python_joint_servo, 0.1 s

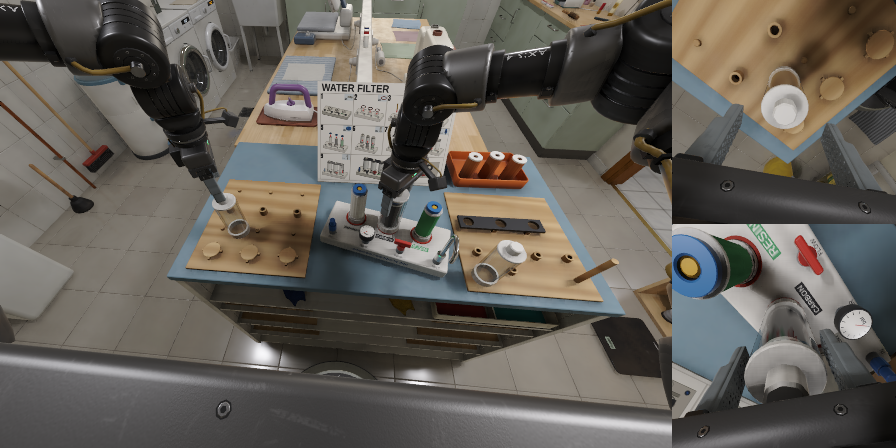R joints 109 12 -114 95 -68 17 122, 535 -106 1017, 0 0 -100, -77 64 0, 68. L joints 121 40 -122 108 -72 19 94, 507 319 1071, 0 0 -100, -87 -50 0, 77. Torso joints 781. Camera 124 6 1468, 59 5 -80, 9 -100 0
right.servo_j([1.896, 0.202, -1.998, 1.653, -1.190, 0.291, 2.137])
right.gripper.move(0.068)
left.servo_j([2.110, 0.703, -2.130, 1.881, -1.261, 0.328, 1.637])
left.gripper.move(0.077)
torso.move(0.781)

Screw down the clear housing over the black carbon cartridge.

right.servo_j([1.939, 0.184, -2.071, 1.665, -1.114, 0.323, 1.710])
left.servo_j([2.111, 0.702, -2.130, 1.880, -1.262, 0.330, 1.637])
